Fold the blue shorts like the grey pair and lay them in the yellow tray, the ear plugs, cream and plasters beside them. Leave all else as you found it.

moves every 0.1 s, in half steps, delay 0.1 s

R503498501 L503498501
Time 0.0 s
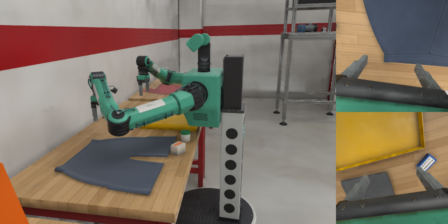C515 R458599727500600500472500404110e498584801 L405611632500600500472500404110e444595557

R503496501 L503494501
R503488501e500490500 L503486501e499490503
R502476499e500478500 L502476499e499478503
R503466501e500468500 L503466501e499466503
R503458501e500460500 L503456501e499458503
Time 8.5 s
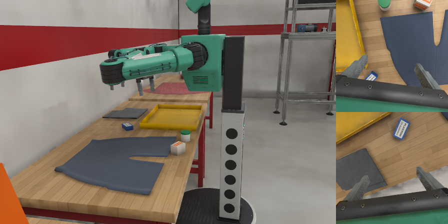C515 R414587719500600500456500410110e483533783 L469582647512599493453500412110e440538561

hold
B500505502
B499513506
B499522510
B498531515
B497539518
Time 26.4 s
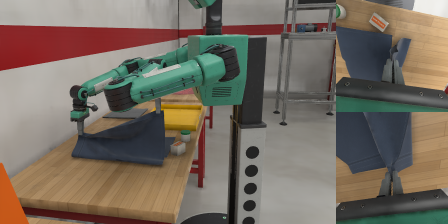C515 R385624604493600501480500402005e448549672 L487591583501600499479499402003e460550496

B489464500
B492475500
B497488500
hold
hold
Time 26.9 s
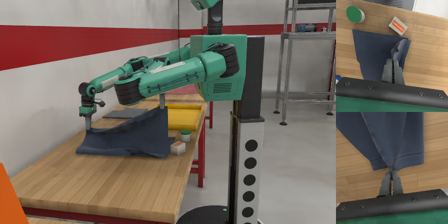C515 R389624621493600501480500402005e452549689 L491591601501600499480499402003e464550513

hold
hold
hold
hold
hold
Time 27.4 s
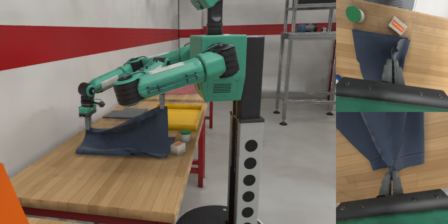C515 R389624621493600501479500402005e452549690 L491591600501600499480499402003e464550514

hold
hold
hold
hold
hold
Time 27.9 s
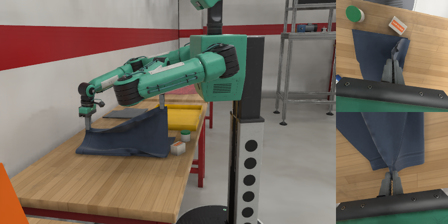C515 R389624621493600501480500402005e452549689 L491591600501600499480499402003e464550513

hold
hold
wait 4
R502500503498500501500 L505506508
R501504506494500501500 L509516518497500499500
R504510510489500502500 L510526531
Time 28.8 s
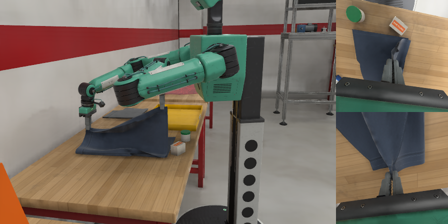C515 R388624621493600501480500402005e452549690 L491592601501600499480499402003e463550514

R507512512485500502500 L511532540497500499500
R506512513485502502500 L513534544496500498500
R502512511486502504500 L512534542496502498500
R503514508486500504500 L511534540497502499500
R503516505485500502500 L511536536497500499500
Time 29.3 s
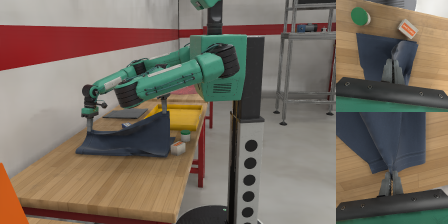C515 R389628624491599489479487403005e455553698 L493601611502600495479496402003e462556527

R503516508485500502500 L508538535497500499500
R503514508484500505500 L507540534496500498500
R503514508484500505500 L509542534496500498500
R503514508486500504500 L511544533497500499500
R501516506486500504500 L515544531496500498500
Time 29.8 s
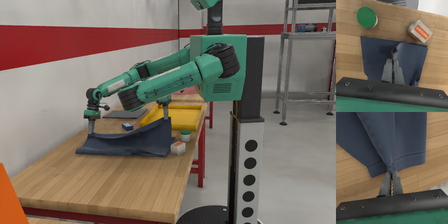C515 R389633626487596474480472406005e459558705 L496613622504600491479492403003e463562539

R501518502485500502500 L515542528496500498500
R500518504485500502500 L512544528496500498500
R500518507486500504500 L509546525497498499500
R500514507486500504500 L510546524496498500500
R501514506486500504500 L510546524496500498500
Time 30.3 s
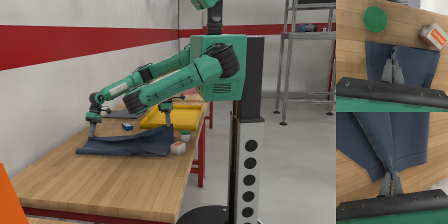C515 R389638628485591461481459411005e464563709 L498626630506599487479489403003e466569548

R503514505486500504500 L510548520496500498500
R501516502486500504500 L511550517496500498500e512518528
R502518499485500502500 L511552517494500499500
R500516500485502502500 L509550518494500499500
R501514502488502503500 L507540515496500498500
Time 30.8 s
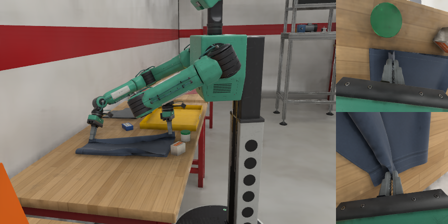C515 R389643630483585450482447417005e468569712 L501640636508598482479484404003e470575557

R502508499490500504500 L504528510498500497500
L502512503
hold
R502500499
hold
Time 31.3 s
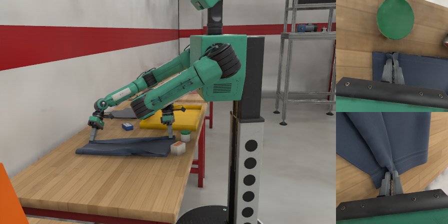C515 R389645630481581445483442420005e470572713 L501645638510598480479483404003e472578560

R502498499500500500514 L502500499500500500513
hold
hold
hold
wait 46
R502498499503500501500
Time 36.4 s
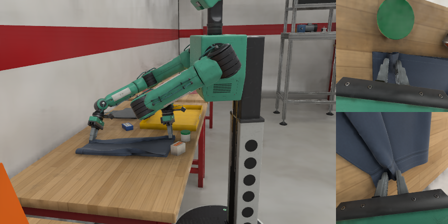C515 R389645630481581445483442420019e470572713 L501646638510597480479483404016e472578560

R503500501504500500500 L503500501501500502500
R506500501509502499500 L504500502504500502500
R505500504515502498500 L505502504506500501500
R506498506518500496500 L504504507507500503500
R507500507522500493500 L505504511505500504500
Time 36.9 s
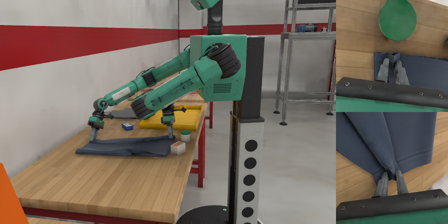C515 R389646631482586452481449416019e469570713 L501646639509598483479485403016e473578560

R507500507523500495500 L505500516504500502500
R509500511521500496500 L505498520504500502500
R509498518521500496500 L507498522504500502500
R509498522521500496500 L508500521504500502500
R508498521521500496497 L507502519506500501500
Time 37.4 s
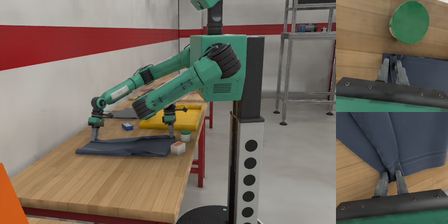C515 R391646635486595470479468408019e465565710 L503646644507599486479488403016e474579563

R509500518520500495509 L507502519507500503500
R509500518522500493500 L508500521
R511498526523500495500 L508498521504500502500
R514498534521500496500 L507498519504500502500e501494513
R511498533517500497500 L506498513504500502500
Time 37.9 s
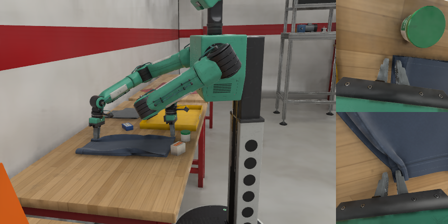C515 R393646641491599490478488403018e462561708 L504647650505599490479492402016e475580567

R510500524512500497500 L504500510
hold
R503498501
hold
hold
hold
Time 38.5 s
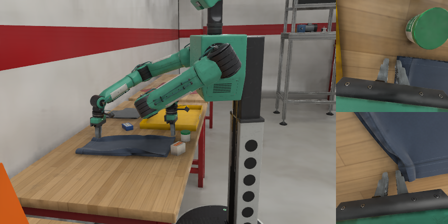C515 R394647646492600497478495403018e462560708 L504647652504600491479493402016e476579569

hold
hold
R503498498
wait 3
R506478501501504497540 L501480497504506502534
R506458506503510493540 L497460495507512503500
R505434508504516491534 L496438490512518504500
R509422511504520488500 L494426487513522506500
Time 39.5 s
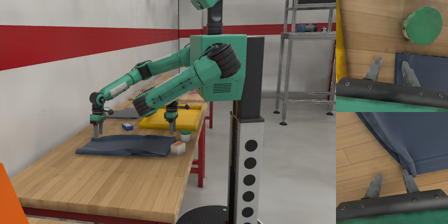C515 R395641647495600498473497404058e461558709 L504642651502600495474495404050e474578567

R521430511505526492500 L483432466509528504500
R533450508502530496500 L471446442503532501500
R536462506501532497500 L462454432500532500500e466450430
R536466506500534500500 L461458433500532500500
R537468503500534500500 L461462433500532500500
